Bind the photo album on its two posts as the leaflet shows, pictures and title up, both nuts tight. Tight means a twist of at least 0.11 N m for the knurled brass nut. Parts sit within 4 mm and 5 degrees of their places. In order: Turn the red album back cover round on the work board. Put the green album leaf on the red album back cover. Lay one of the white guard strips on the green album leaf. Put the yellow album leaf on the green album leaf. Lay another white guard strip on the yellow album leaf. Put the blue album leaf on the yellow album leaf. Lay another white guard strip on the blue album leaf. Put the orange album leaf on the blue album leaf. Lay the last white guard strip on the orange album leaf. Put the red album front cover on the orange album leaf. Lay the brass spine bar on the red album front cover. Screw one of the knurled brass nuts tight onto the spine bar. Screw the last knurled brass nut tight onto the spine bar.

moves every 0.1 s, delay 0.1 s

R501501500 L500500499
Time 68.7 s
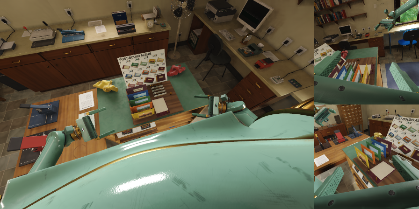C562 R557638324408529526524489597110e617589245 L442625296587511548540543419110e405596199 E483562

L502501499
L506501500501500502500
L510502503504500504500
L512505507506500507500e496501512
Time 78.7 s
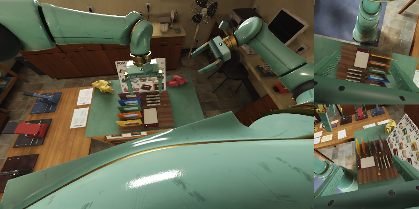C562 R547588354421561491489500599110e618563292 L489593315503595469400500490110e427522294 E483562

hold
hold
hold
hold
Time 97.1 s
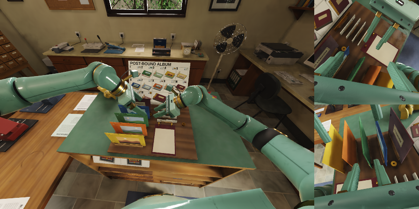C546 R495604337421561505507501600033e593586290 L481589336556582507520495402098e393542285 E493546

L474492497503518497500
R500501500 L478493497503516498500
L485496498502511498500
L491498499501506499500
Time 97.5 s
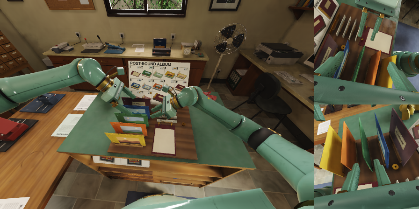C546 R494605338421562506508500600033e593586290 L471586335560580496495499400098e389542282 E493546

hold
hold
hold
hold
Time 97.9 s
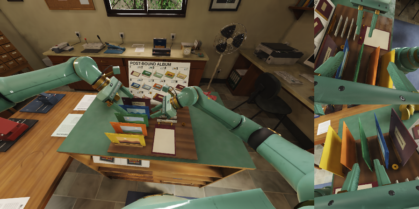C546 R494605338421561506508500600033e593586290 L469585335560580495492500400098e389542282 E493546

hold
R499500501
R498500501
hold
hold
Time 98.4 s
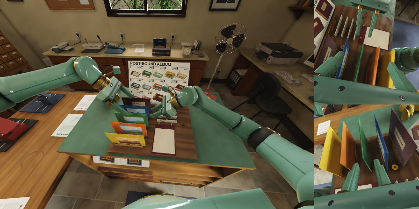C546 R493605338421561506508500600033e592586291 L469585335560580495492500400098e389542282 E493546

hold
Re496504497
Re492510494
Re491511494
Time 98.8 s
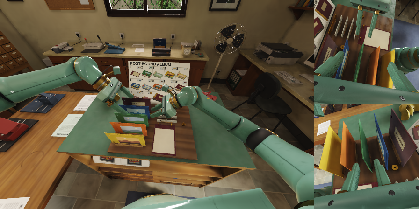C546 R493605338421561506508500600033e590589289 L469586335560580495492500400098e389542282 E493546

R500501500
hold
hold
R497503499500501500500
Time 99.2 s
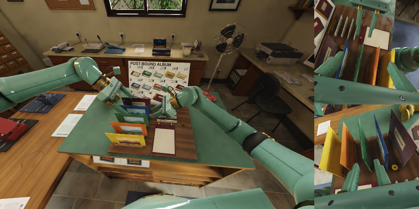C546 R493605338421561506508500600033e589590288 L469586335560580495492500400098e389542282 E493546

R494506499
R489511499
R486515500501501500500
R484515500
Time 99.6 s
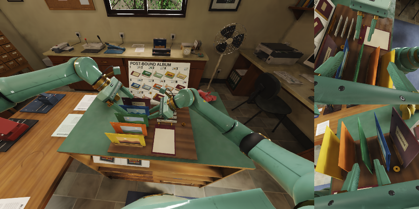C546 R489609338421561507509500600033e586592288 L469586335560580495492500400098e389542282 E493546

R485513500
R488510500
R493507500
hold
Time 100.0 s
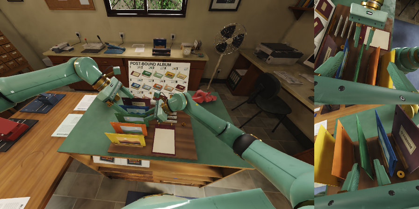C546 R484613338421561507509500600033e581594288 L469586335560580495492500400098e389542282 E493546

hold
hold
R500501500500500500468 L500501499500500499472
hold
hold
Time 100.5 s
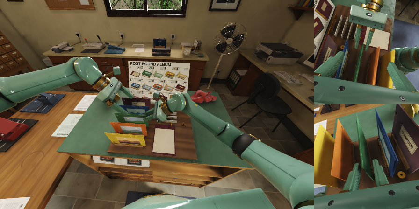C546 R484613338421561507509500600005e581594288 L469586335561579495492500400073e389542281 E493546

hold
R500498500
R500493500
R505487499
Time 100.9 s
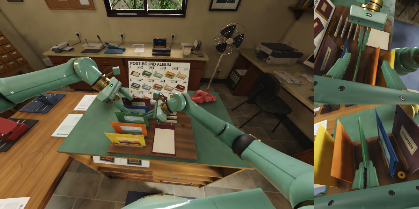C546 R483613338421562507509500600004e581593289 L469586335561579495492500400070e389542281 E493546

R512481499500500500500
R525479498499500500500e519492500
R538483496498501500500
R548489493496502501500
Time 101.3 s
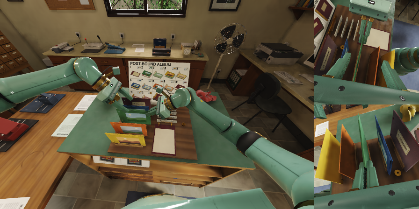C546 R491604338422562507510501600004e590590288 L469586335561579495492500400070e389542281 E493546

R552493492493503501500
R553495491491505501500
R553495490490505501500
R551496490490505501500e533488476
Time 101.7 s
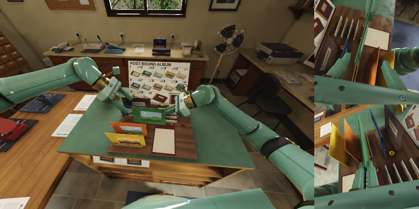C546 R514601334421561506516511598004e607586279 L469585335561579495492500400070e389542281 E493546

R548497490490506501500
R539499491489507502500
R525501491487508503500
R513503491486510504500
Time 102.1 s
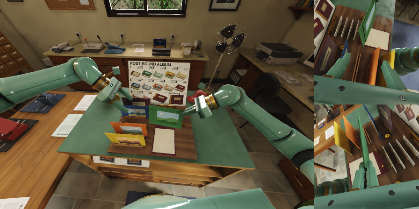C546 R532599330420560504525527593004e617582269 L469585335561579495492500400070e389542282 E493546

R506505491486511504500
R504505492485511504500
R504505492485511505500
R503505491486511505500
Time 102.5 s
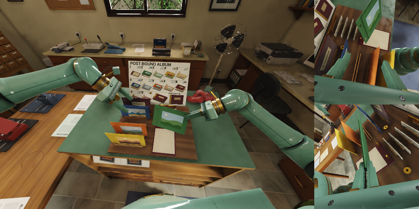C546 R535600327417556505537548580004e619583263 L469585335561579495492500400070e389542281 E493546

R503505491486511506500
R503506491487511506500
R502507490488512507500
R501508490489513508500e499511474
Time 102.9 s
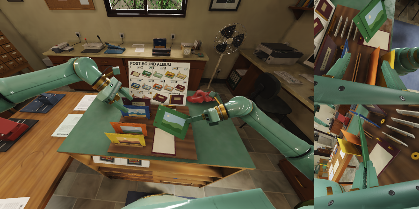C546 R537603323414550509544566561004e620586254 L469585335561579495492500400070e389542281 E493546

R502508490489513508500e498511473
R502508489489513507500e498509472
R501508489489513508500
R499508488490514509500
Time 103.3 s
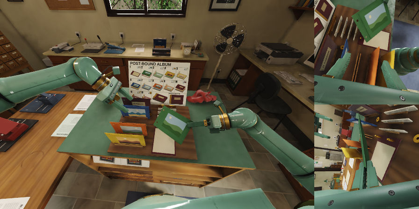C546 R537606318411542519546580539004e619590242 L469585335561579495492500400070e389542281 E493546

R497508486492514509500
R496508484493514508500 L504503499500500501500
R495508484493515509500 L512505499
R495508484493515509500 L524509498500500501500
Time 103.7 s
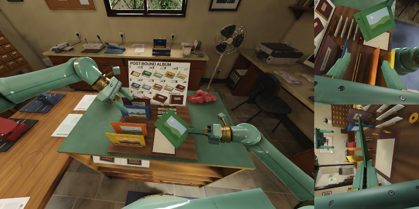C546 R536609312412533533541589519004e614595225 L470586335560579495492500400070e390542283 E493546

R495509484493515509500 L537514496500500502500
R493508484494515510500 L545518496500500503500
R490508484495515510500 L549519496
R488508485496516509500 L548519496501500502500
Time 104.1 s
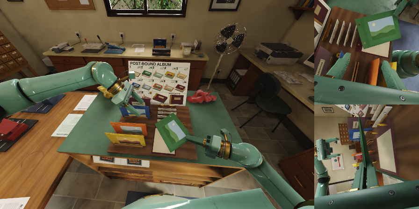C546 R534612306416526548532595503004e606597212 L484591334558581494491499400070e398544288 E493546

R487508485497516509500 L545522495501500502500
R486508484497516510500 L538529496
R486508485497516510500 L530537497501499501500
R484509486498515509500 L521537498
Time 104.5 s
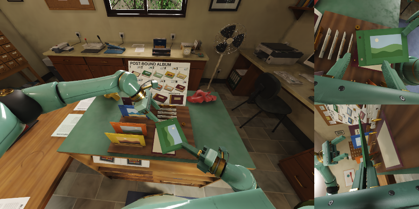C546 R527615298429517568515598491004e584596190 L505603332556583494491499400070e414551296 E493546

R483509486499515509500 L513528499
R485508488499514508500 L506517500
R490507491499510505500
R494504495499505503500
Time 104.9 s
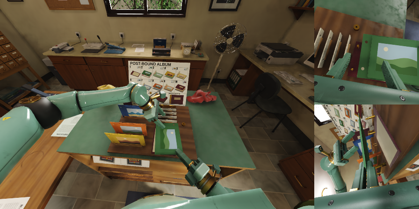C546 R521618293444511582500599487004e566592180 L510613332556583495492500400070e419556296 E493546

R498503498500502501500
R500502499
hold
hold
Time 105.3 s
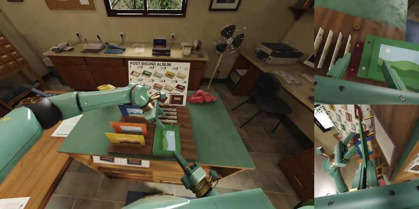C546 R520619292446510584499599487004e563591179 L510613332556583495492500400070e418556296 E493546

R499501502
R498502506
R496504511
R495506514
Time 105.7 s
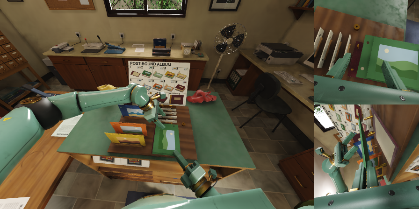C546 R519619294446510584499599487004e564594182 L510613332556583495492500400070e418556296 E493546

R496507514
R498506511
R499507506
R500508502
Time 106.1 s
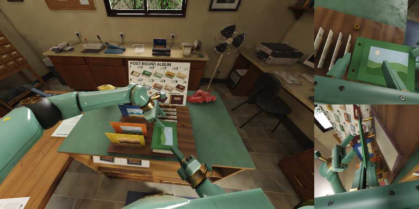C546 R517621300446510584499599487004e564598186 L510613332556583495492500400070e418556296 E493546

R500510500
R500513499
R500516499
R500518499
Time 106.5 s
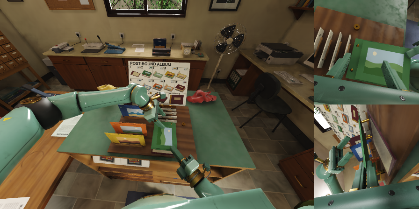C546 R517626300446510584499599487004e561599187 L510613332556583495492500400070e418556296 E493546

R500515499
R500510500
R500505500500501499500
hold
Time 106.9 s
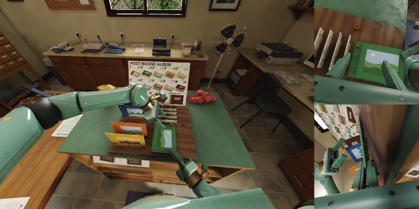C546 R517631301446510584499599487004e559599188 L510613332556583495492500400070e418556296 E493546

R500501499500500500500
hold
R500502499500500500515
R500502499500500500511
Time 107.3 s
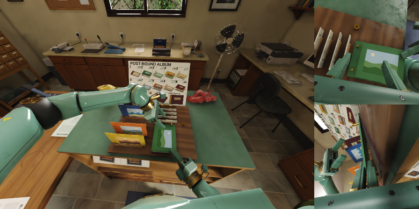C546 R517631300447510584499599487004e559599188 L510613332556583495492500400070e418556296 E493546

hold
hold
R501501499
R504501494498500499500
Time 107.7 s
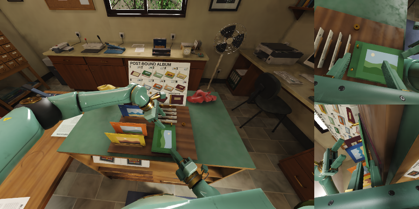C546 R517631300447510584499599487015e559599188 L510613332556583495492500400070e418556296 E493546

R509501487495500497500
R518501479492500495500
R527500474491499494500e534476480
R532494480495498495500e531477484
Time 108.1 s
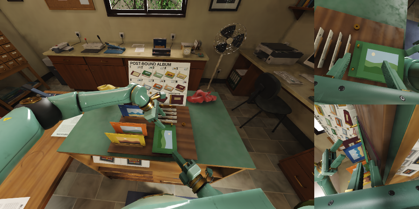C546 R523631294447521582505597478015e570593181 L510613332556583495492500400070e418556296 E493546

R531489490500496495500e530483491
R521482498504493494500e532489500 L500502500
R510477503507490492500
R504479508509488491500
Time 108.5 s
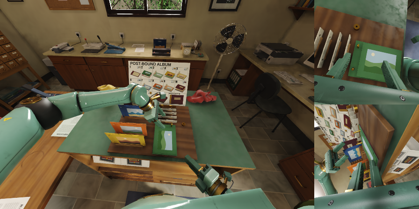C546 R534624290443525578515597480015e584588181 L510613332556583495492500400070e418556296 E493546

R501484511509488490500
R499490514509487490500
R498495515509487490500
R498498516508487490500
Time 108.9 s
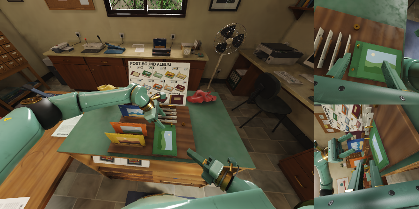C546 R534618296432525569532595497015e596591192 L510613332556583495492500400070e418556296 E493546

R498498516508487491500
R498498515509487491500
R498499515509487490500
R498499515508487490500
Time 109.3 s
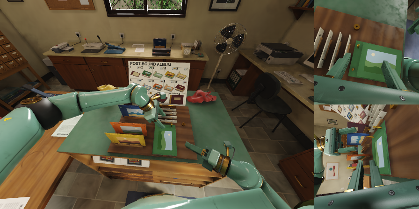C546 R534616303424527559544588517015e606594206 L510613332556583495492500400070e418556296 E493546

R498499516508487490500
R498498516509488490500
R499498515509488490500
R499499515508487490500
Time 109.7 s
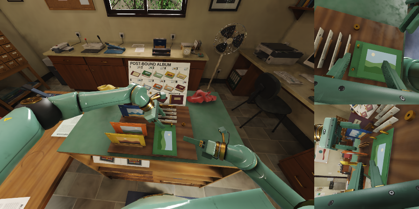C546 R533615310418532547552577537015e613594222 L510613332556583495492500400070e418556296 E493546

R499499515508487490500
R499499516509487490500
R498501516509487490500
R497504516508487490500
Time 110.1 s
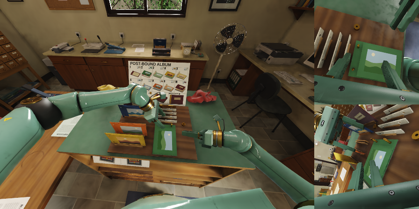C546 R532614317415540535553563556015e617592238 L510613332556583495492500400070e418556296 E493546

R496506516508487490500
R496507517509487490500
R496507517509488490500
R496507516508488490500
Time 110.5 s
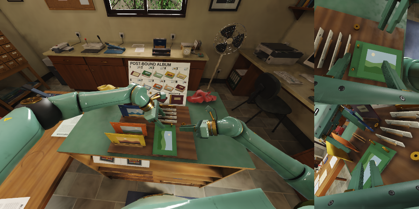C546 R530617324416549524549547574015e617591252 L510613332556583495492500400070e418556296 E493546

R495507516508487490500
R495508517509487490500
R496508517509487490500
R496507516508487490500
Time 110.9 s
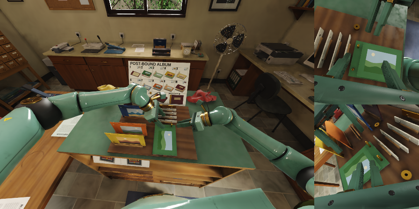C546 R528620332420559515539530587015e613589265 L510613332556583495492500400070e418556296 E493546

R496507516508488490500
R496507517509488490500
R496507518509488490500
R496507518509487490500
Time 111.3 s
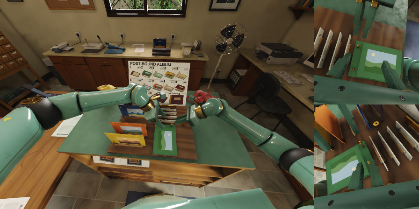C546 R526622339428568509524513596015e608586277 L510613332556583495492500400070e418556296 E493546

R497507516508488491500
R498505512506491493500
R499503507504495495500
R499502504
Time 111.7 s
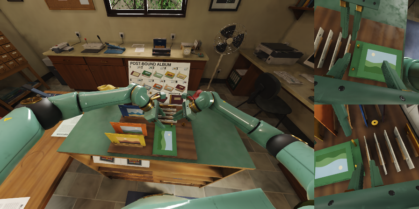C546 R525625345435576505509501600015e603584284 L510613332556583495492500400070e418556296 E493546

hold
R500501499500500500500
hold
hold
hold
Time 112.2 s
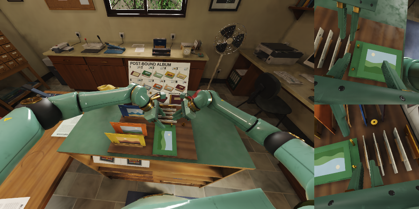C546 R525625346436577505509500600015e603584285 L510613332556583495492500400070e418556296 E493546

R500504500
R501508500
R501513500
R501517501501500500500
R500518500
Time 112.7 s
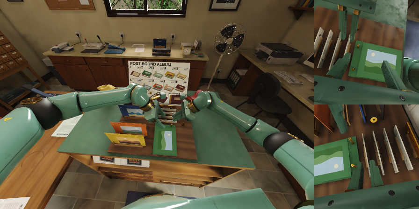C546 R526629346436577505509500600015e602585284 L510613332556583495492500400070e418556296 E493546

R500517500
R500513500
R500509500
hold
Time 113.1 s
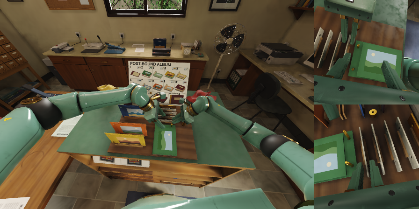C546 R526635346436577506508500600015e601587283 L510613332556583495492500400070e418556296 E493546

hold
hold
R500501499500500500485 L500501499500500500475
hold
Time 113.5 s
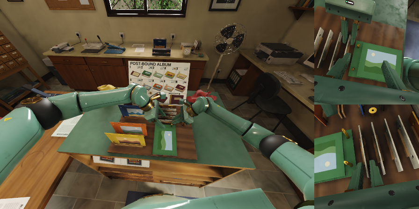C546 R526635346436577506509500600011e601587283 L510613332556583495492500400070e418556296 E493546

hold
hold
R500498500
R500494500
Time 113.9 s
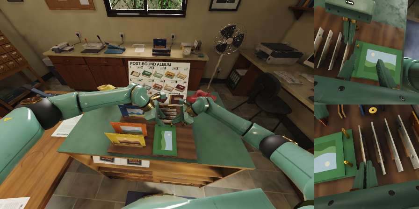C546 R526635346436577506509500600003e601587283 L510613331556583495492500400045e418556296 E493546

R500487498499501501500e504498500
R500481497497502502500
R500481494494505503500
R499483492491509504500
